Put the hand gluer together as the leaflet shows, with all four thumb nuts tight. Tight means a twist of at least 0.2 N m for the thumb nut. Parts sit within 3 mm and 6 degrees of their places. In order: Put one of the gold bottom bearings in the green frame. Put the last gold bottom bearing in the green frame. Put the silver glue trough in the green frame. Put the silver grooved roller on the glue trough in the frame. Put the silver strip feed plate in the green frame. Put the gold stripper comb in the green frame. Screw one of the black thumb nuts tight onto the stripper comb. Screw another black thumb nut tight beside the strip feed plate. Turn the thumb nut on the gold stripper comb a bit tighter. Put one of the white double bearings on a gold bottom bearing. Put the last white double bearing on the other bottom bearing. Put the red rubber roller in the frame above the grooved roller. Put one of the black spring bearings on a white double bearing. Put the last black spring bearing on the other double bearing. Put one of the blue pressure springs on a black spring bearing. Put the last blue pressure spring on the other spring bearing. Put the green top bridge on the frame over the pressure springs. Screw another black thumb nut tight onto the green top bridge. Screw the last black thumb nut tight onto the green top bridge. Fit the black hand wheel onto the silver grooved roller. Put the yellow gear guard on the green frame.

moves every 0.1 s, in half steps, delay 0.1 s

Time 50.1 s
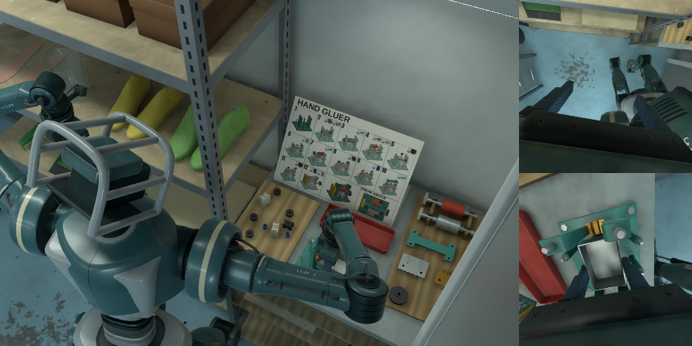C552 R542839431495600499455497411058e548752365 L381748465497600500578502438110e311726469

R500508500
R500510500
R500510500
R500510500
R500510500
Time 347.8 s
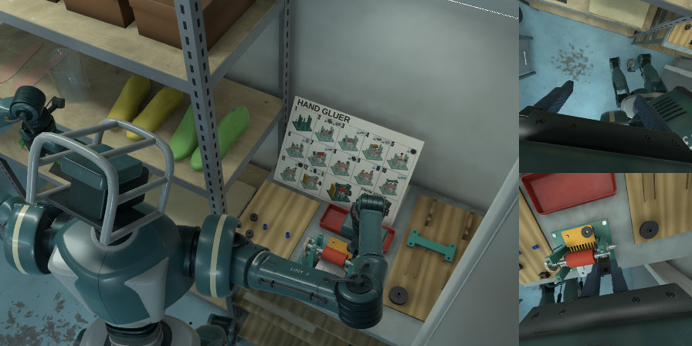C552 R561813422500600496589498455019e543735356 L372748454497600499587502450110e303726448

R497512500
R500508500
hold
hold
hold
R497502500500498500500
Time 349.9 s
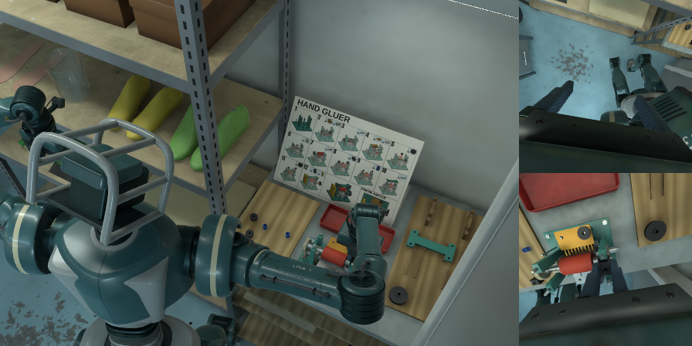C552 R560822422501600496589497455019e544736358 L372748454497600499587502450110e303726448

R499510498
R499508498
R499508498
R499508498
R499508498
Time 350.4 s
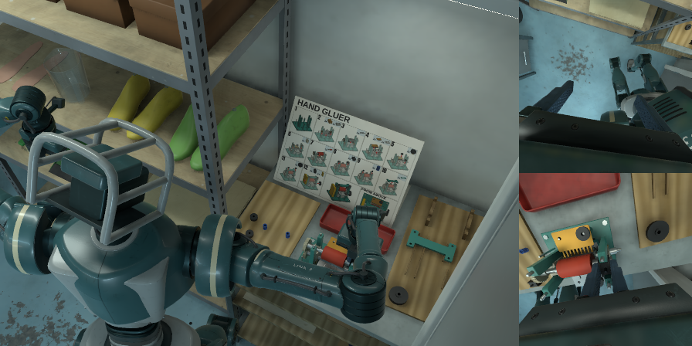C552 R560824422501600496589497455019e545736359 L372748454497600499587502450110e303726448

R499508498
R499506498
R499506498
R500508500
R500508500
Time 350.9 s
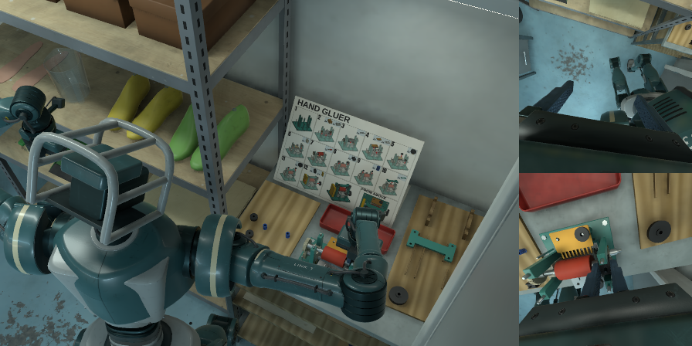C552 R560826422501600496589497455019e545736360 L372748454497600499587502450110e303726448

hold
R500500500
hold
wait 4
R499500498500500500515
R499500498500500500506
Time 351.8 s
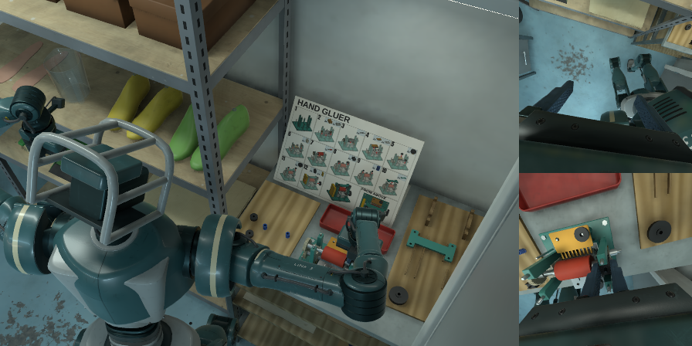C552 R560826422501600496589497455019e545736360 L372748454497600499587502450110e303726448

hold
hold
R500492500
R500476500
R497460502500504500500
R489448505498508501504
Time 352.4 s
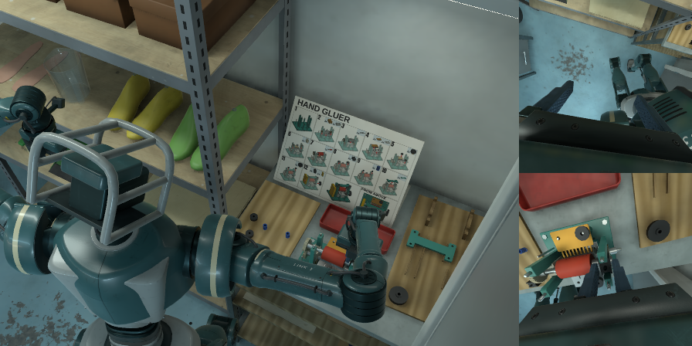C552 R560822422501600496589497455025e544735358 L372748454497600499587502450110e303726448

R474452512498516501500
R454466519500528500500
R444480521500534500500
R444490521500536500500
R445498520500538500500
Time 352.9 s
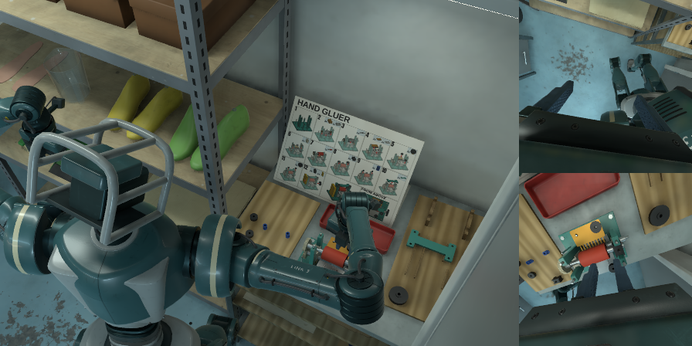C552 R549812426500600495577497436029e544734359 L372748454497600499587502450110e303726448

R447502519500536500500
R449502518500536500500
R447500519500536500500
R448500521500536500500e515524524
R448502521501536502500
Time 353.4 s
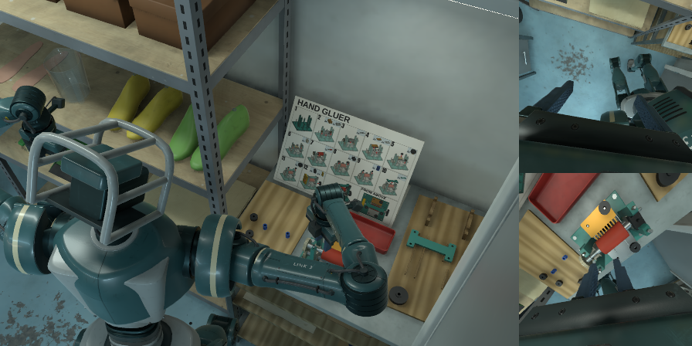C552 R533813431499600495551496414029e547738365 L372748454497600499587502450110e303726448

R449504515501538502500
R450510509498538501500
R451516508500536500500
R454518509500536500500
R454518509500536500500
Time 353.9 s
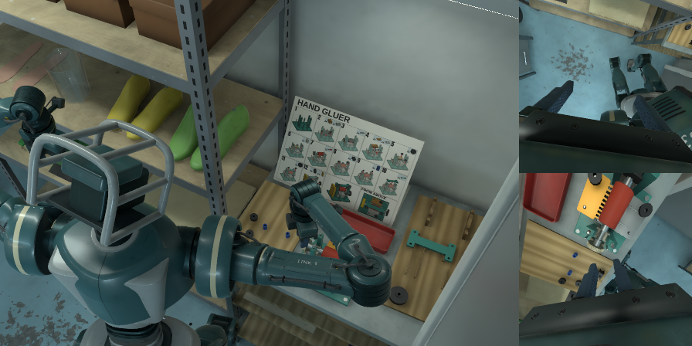C552 R518815434497600496518497402029e551744373 L372748454497600499587502450110e303726448

R455516510501536502500
R455516510501538502500
R454516509500538500500
R454522509500536500500
R457532509500536500500
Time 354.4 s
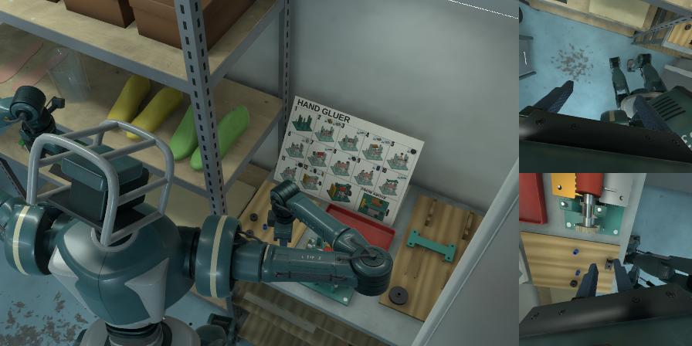C552 R504821438496600498480497402029e554755384 L372748454497600499587502450110e303726448

R460542507500536500500
R461548504500536500500e499542543
R465554503500534500500
R471560504500528500500
R477560502500518500500
